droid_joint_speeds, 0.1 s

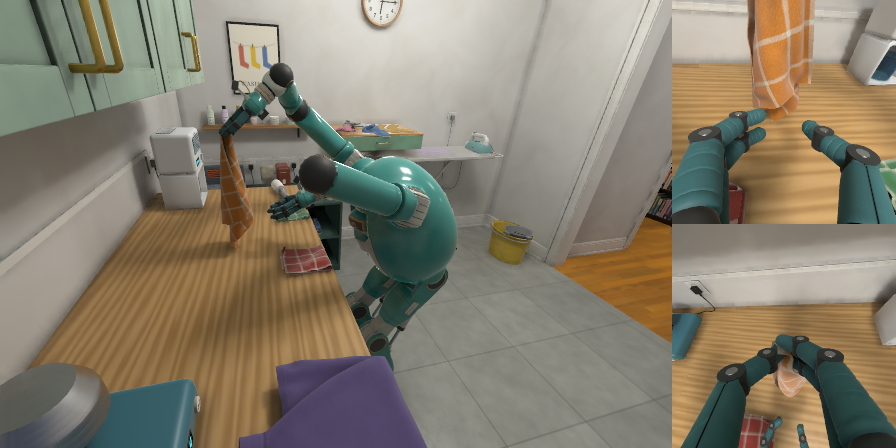R joints 157 51 -78 84 -94 87 -23, 583 -19 1267, 74 10 -66, 6 -99 -9, 0, tips 0 -5 146, 12 -1 146, -12 5 147. L joints 139 44 -92 143 -139 101 32, 460 -3 1013, 91 -17 -38, -19 -98 0, 40, tips 0 29 146, 12 -28 147, -12 -28 146. Torso joints 373. Base. Camera 553 959 1433, -28 -85 -44, -95 30 3

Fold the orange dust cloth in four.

[0.00, 0.00, 0.00, 0.00, 0.00, 0.00, 0.00, 1.00, 0.000, 0.000, 0.000, 0.000, 0.000, 0.000, 0.000, 0.000, 0.000, 0.00, 0.00, 0.00, 0.00, 0.00, 0.00, 0.00, 0.68, 0.000, 0.000, 0.000, 0.000, 0.000, 0.000, 0.000, 0.000, 0.000, 0.000, 0.000, 0.000, 0.00]
